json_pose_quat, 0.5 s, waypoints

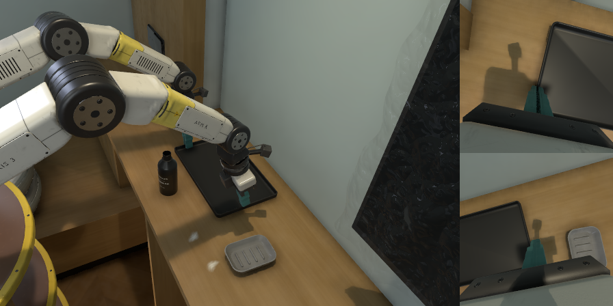R 802 -109 70, 25 -1 -97, -3 -100 0, 0. L 785 239 19, 9 0 -100, 0 -100 0, 4. Camera 379 -696 849, 40 65 -65, 88 -47 7
{"right": {"position": [0.802, -0.109, 0.070], "rotation": [0.004, 0.992, -0.015, 0.128], "gripper": 0.000}, "left": {"position": [0.785, 0.239, 0.019], "rotation": [0.000, 0.999, 0.001, 0.045], "gripper": 0.004}}

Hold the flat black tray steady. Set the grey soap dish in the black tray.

{"right": {"position": [0.795, -0.127, 0.070], "rotation": [0.004, 0.991, -0.017, 0.131], "gripper": 0.038}, "left": {"rotation": [0.000, 0.999, 0.002, 0.045], "gripper": 0.005}}
